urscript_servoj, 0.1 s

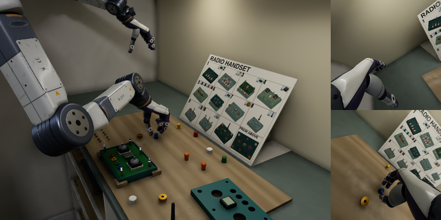R joints 11 29 -37 102 6 -64 42, 510 -176 42, 0 0 -100, 100 0 0, 24, tips 15 27 124, 24 67 125, 6 65 126, -10 40 66, -22 39 60. L joints 93 37 -107 90 -122 56 -113, 664 167 268, 0 0 -100, -100 1 0, 96, tips 15 12 123, 21 -106 124, 4 -106 125, -13 -106 122, -28 -104 102. Torso joints 892. Base. Camera 21 -934 509, 53 75 -39, 82 -58 0
servoj([0.1988, 0.5070, -0.6396, 1.7731, 0.1084, -1.1168, 0.7412]) # right
rq_move(190) # right
set_thumb([0.015, 0.027, 0.124]) # right
set_index([0.024, 0.067, 0.125]) # right
set_middle([0.006, 0.065, 0.126]) # right
set_ring([-0.010, 0.040, 0.066]) # right
set_little([-0.022, 0.039, 0.060]) # right
servoj([1.6310, 0.6457, -1.8657, 1.5666, -2.1320, 0.9693, -1.9781]) # left
rq_move(0) # left
set_thumb([0.015, 0.012, 0.123]) # left
set_index([0.021, -0.106, 0.124]) # left
set_middle([0.004, -0.106, 0.125]) # left
set_ring([-0.013, -0.106, 0.122]) # left
set_little([-0.028, -0.104, 0.102]) # left
set_torso([0.892])
set_base([0.000, 0.000, 0.0000])

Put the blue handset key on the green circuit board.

servoj([0.1919, 0.4974, -0.6439, 1.7390, 0.0945, -1.0836, 0.7439]) # right
rq_move(210) # right
set_thumb([0.015, 0.031, 0.124]) # right
set_index([0.024, 0.063, 0.125]) # right
set_middle([0.006, 0.060, 0.126]) # right
set_ring([-0.010, 0.040, 0.065]) # right
set_little([-0.021, 0.039, 0.059]) # right
set_base([0.000, 0.000, 0.0005])
